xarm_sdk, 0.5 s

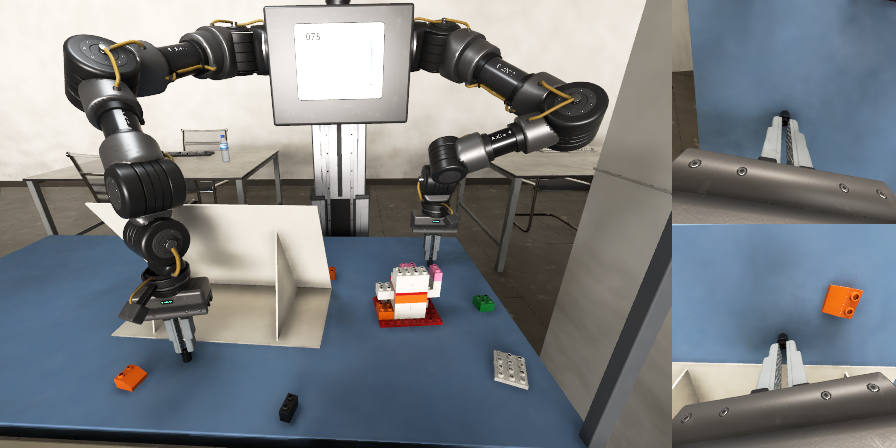R 557 -296 31, 0 0 -100, 14 -99 0, 9. L 255 232 31, 0 0 -100, -9 -100 0, 8. Base. Camera 996 -26 436, -92 1 -38, 2 100 -2
right.set_servo_cartesian([557.4, -296.2, 31.2, 180.0, -0.1, 7.8])
right.set_gripper_position(68)
left.set_servo_cartesian([254.7, 231.7, 31.2, -179.9, 0.2, -5.4])
left.set_gripper_position(64)
base.move(0.0, 0.0, 0.0)

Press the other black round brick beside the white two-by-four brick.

right.set_servo_cartesian([561.9, -294.6, 51.0, 180.0, -0.1, 7.8])
right.set_gripper_position(45)
left.set_servo_cartesian([257.9, 231.3, 53.1, -179.9, 0.2, -5.9])
left.set_gripper_position(45)
